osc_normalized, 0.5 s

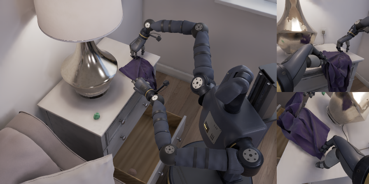R 290 -682 756, -1 -10 -99, 90 44 -5, 38, tips 13 3 125, 20 55 125, 4 57 125, -10 40 66, -21 39 59. L 334 -432 797, -24 -76 -61, -66 58 -47, 0, tips 13 -42 125, 25 -47 125, 6 -52 128, -12 -74 122, -22 -42 51. Camera 692 661 2007, -19 -63 -75, -96 28 1

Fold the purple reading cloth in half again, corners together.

[-0.002, -0.001, 0.000, 0.000, 0.000, 0.000, 0.20, 0.000, 0.000, 0.000, 0.014, -0.006, -0.003, 0.000, 0.000, 0.000, 0.000, 0.000, 0.000, 0.000, 0.000, 0.000, 0.000, 0.000, 0.000, 0.000, 0.000, 0.000, 1.00, 0.000, 0.000, 0.000, 0.000, 0.000, 0.000, 0.000, 0.000, 0.000, 0.000, 0.000, 0.000, 0.000, 0.000, 0.000]
